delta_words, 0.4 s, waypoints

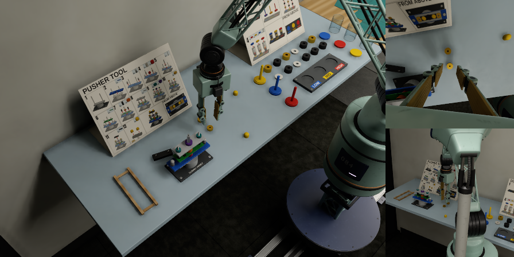R 67 1116 996, 0 100 0, 91 0 41, 48. Base. Camera 1197, 0 77 64, 100 0 0

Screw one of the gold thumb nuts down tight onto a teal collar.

R right 3 down 55 near 3 ccw 4 B500500500
